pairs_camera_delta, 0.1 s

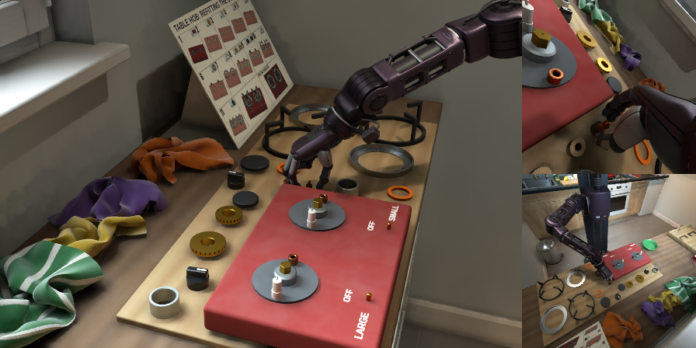R 87 21 1079, 0 87 49, -100 3 -5, 27, tips 13 20 104, 20 59 105, 5 59 105, -9 34 55, -18 32 50. Base. Camera 586, 0 -87 -49

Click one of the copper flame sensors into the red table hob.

position x=+0 y=+0 z=+0 grip=-8 thumb thumb_x=+0 thumb_y=+4 thumb_z=+0 index index_x=+0 index_y=-5 index_z=+0 middle middle_x=+0 middle_y=-4 middle_z=+0 ring ring_x=+0 ring_y=+0 ring_z=+0 little little_x=+0 little_y=+0 little_z=+0 | base forward=+0 left=+0 turn_left=+0.0
